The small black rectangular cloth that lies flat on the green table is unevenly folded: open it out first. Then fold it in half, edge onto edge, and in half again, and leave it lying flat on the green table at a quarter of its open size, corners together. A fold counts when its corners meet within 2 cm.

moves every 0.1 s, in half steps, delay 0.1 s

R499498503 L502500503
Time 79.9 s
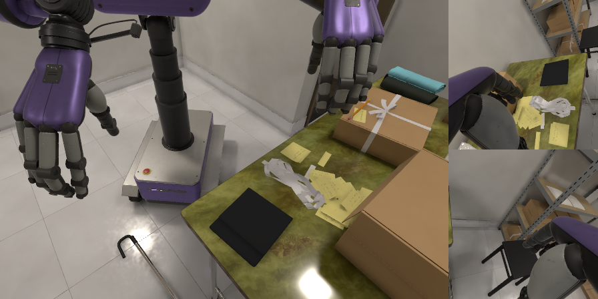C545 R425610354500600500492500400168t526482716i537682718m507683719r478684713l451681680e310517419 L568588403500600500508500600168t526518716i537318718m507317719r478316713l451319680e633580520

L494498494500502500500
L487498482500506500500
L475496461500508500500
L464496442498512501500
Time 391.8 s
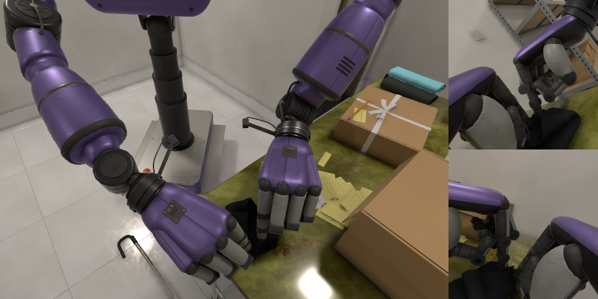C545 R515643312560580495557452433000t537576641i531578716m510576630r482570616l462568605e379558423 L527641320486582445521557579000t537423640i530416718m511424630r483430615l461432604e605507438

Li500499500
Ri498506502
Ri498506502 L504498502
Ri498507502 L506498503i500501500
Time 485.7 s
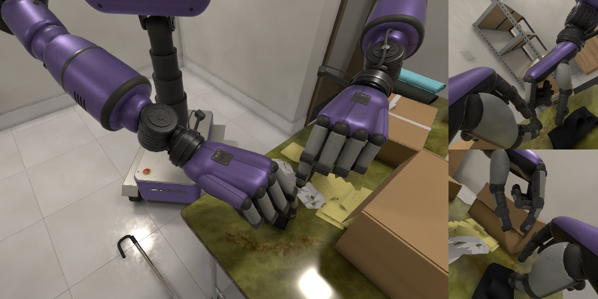C545 R531635331545587481577451459011t537567718i536632720m510576630r483570616l462568605e379542420 L554615343470586459550551570002t537435718i537389719m511424630r483430615l462432604e641528500

R479478503508502502500i500509500 L512482525
R480476509510502501500i500509499 L513482527500500500500
R480474521508502502500i500508499 L513482527
R478478534508500505500t500501500 L512486528500502500500
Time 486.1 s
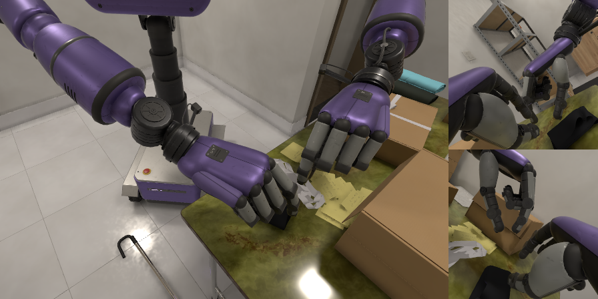C545 R528630331545588485576453455017t536567718i536643720m510576630r483570616l462568605e377535419 L555614345470586459550551570002t537435718i537389719m511424630r483430615l462432604e642531504

R475484545505500509500 L507486528
R476492554506500510500 L507490528
R478506557506500510500 L506490522
R481516551505498509500 L504492519
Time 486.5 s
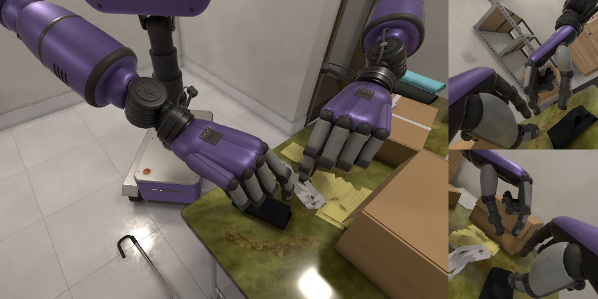C545 R524625340542590487577457453019t536567718i537647719m510576630r483570616l462568605e370524418 L556614346469586459551551569002t537435718i537389719m511424630r483430615l462432604e642535507

R486526539506496506500 L502494515500498500500
R488530528506496506500 L501494513
R494532517 L501494513
R499526510 L504494514
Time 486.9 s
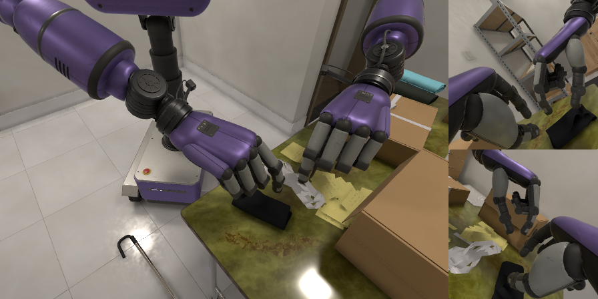C545 R520629348539592489578461452018t536567718i537648719m510576630r483570616l462568605e367521417 L556615346469586459550551569002t537435718i537389719m511424630r483430615l462432604e642533505

R499522503 L504492514
R500516500 L503490512
hold
hold
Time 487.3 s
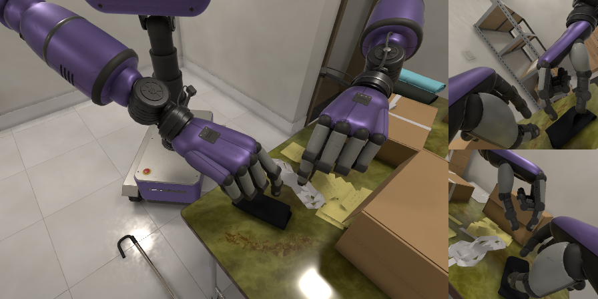C545 R521634348538592490579462452018t536568718i537648719m510576630r483570616l462568605e369523417 L555617345469586459550552569002t537435718i537389719m511424630r483430615l462432604e641531504

hold
hold
hold
hold
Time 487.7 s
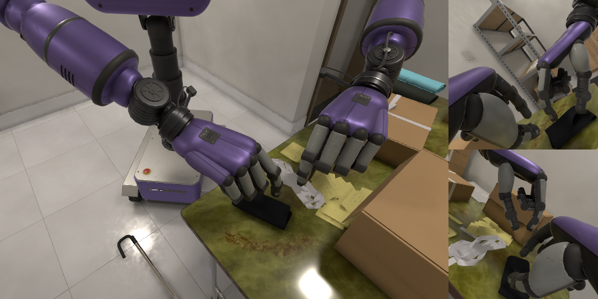C545 R521635348538592490579462452018t536568718i537648719m510576630r483570616l462568605e369523417 L555617345469586459550552569002t537435718i537389719m511424630r483430615l462432604e641531504

L507486517
L508486518
hold
hold
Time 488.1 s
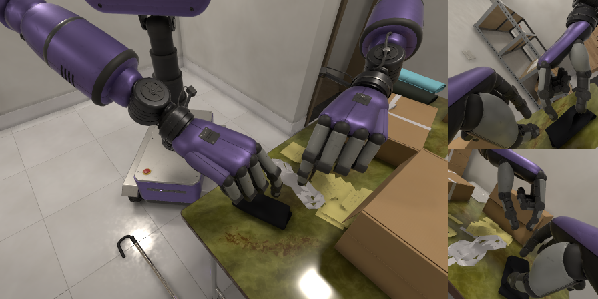C545 R521635348538592490579462452018t536568718i537648719m510576630r483570616l462568605e369523417 L556617345469586459550552569002t537435718i537389719m511424630r483430615l462432604e642532504

hold
R495500503 L506486518
R494500506
R492502507
R492502507
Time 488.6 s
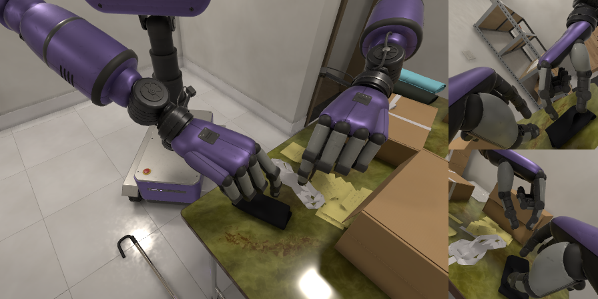C545 R520635349538592490579462452018t536568718i537648719m510576630r483570616l462568605e368524417 L556617346469586459550552569002t537435718i537389719m511424630r483430615l462432604e642532505

R491502505
R492502507
R493502509
R495500508
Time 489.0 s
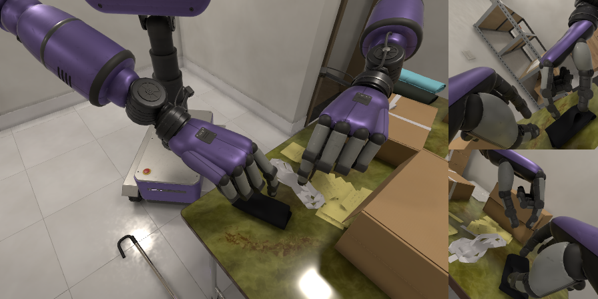C545 R518635349538592490579462452018t536568718i537648719m510576630r483570616l462568605e366524417 L556617346469586459550552569002t537435718i537389719m511424630r483430615l462432604e642532505

R496500505
hold
hold
hold
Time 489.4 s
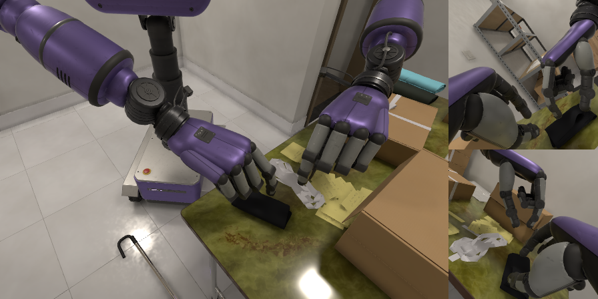C545 R518635350538592490579462452018t536568718i537648719m510576630r483570616l462568605e365524416 L556617346469586459550552569002t537435718i537389719m511424630r483430615l462432604e642532505

R496500505
R494500506
R491500505
R491500505
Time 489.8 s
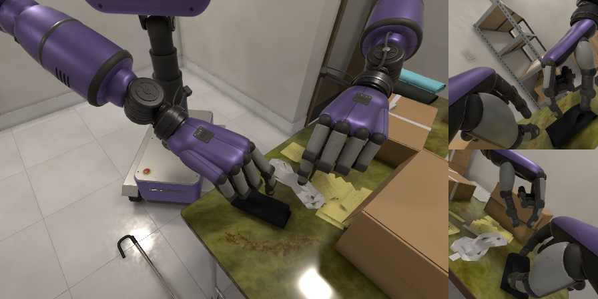C545 R517635350538592490579462452018t536568718i537648719m510576630r483570616l462568605e364524416 L556617346469586459550552569002t537435718i537389719m511424630r483430615l462432604e642532505

R492502507
R493502509
R495502508
R494500506e503518501
